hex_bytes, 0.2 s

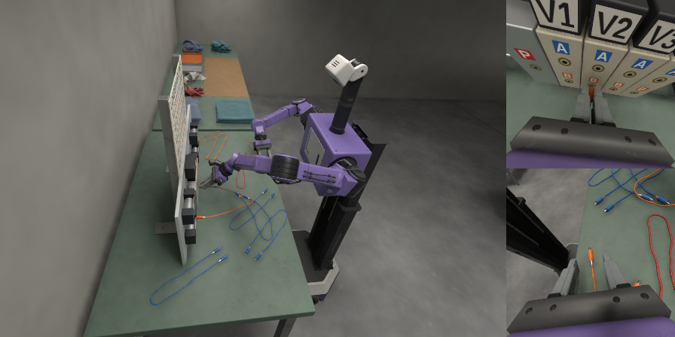R 147 902 1163, 26 67 -70, -94 0 -35, 45. L -164 872 908, -73 67 -10, -14 0 99, 10. Base. Camera 954, 5 64 77, 100 -8 0

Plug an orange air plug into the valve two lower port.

8008008008008008008418427FD84F800800800FEB800800800
